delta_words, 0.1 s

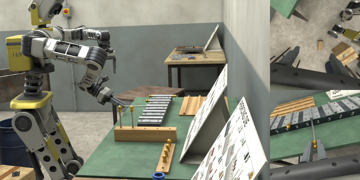R -87 468 1767, 83 53 -17, -20 0 -98, 13. L -185 360 2128, 0 100 0, -96 0 -26, 88. Base. Camera 511, -1 22 98, 100 5 0

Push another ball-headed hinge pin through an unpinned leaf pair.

R right 5 up 1 near 2 close 13 L right 0 open 10 B500500500
